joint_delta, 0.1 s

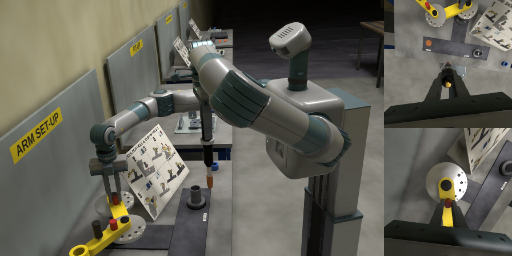R joints 90 14 -89 67 -91 91 -35, 729 -59 228, 0 0 -100, -100 3 0, 22. L joints 127 27 -86 119 -51 91 -86, 395 67 496, 0 -1 -100, 1 -100 1, 32. Torso joints 821. Base. Camera 605 1090 985, -14 -90 -41, -98 19 -7

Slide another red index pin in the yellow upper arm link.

R508501503504506508503487 L502500501500502501500486 B500500500
